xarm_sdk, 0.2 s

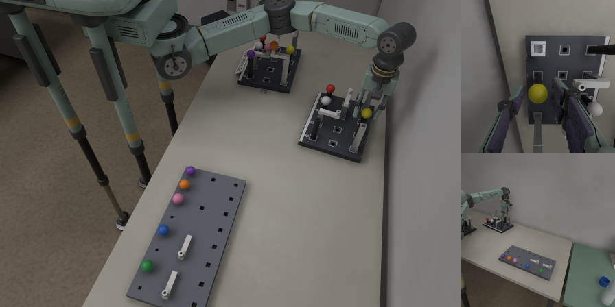R 837 29 130, 0 0 -100, -99 12 0, 44. Base. Camera 667 -814 876, -19 60 -78, 96 28 -1
arm.set_servo_cartesian([837.5, 28.9, 129.8, 179.9, 0.0, -97.0])
arm.set_gripper_position(313)
base.move(0.0, 0.0, 0.0)

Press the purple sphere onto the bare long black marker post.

arm.set_servo_cartesian([837.6, 28.9, 130.9, 179.9, 0.0, -97.0])
base.move(0.0, -0.1, 0.0)
